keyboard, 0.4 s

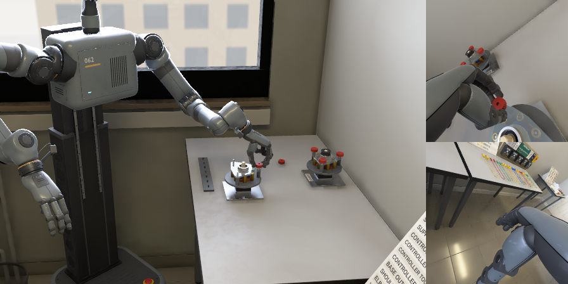R -431 725 1122, 0 100 0, 71 0 -71, 96, tips 17 -13 122, 29 106 123, 6 107 125, -18 107 121. L 179 767 1569, 0 100 0, -98 0 -21, 21, tips 17 -28 123, 25 -65 125, 6 -65 124, -13 -40 64. Base. Camera 883, 1 40 92, 100 -1 0

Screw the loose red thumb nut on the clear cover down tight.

L> f1 e38 x15 thumb 0 -2 -1 index -1 1 0 middle 0 1 -1 ring 0 0 -5
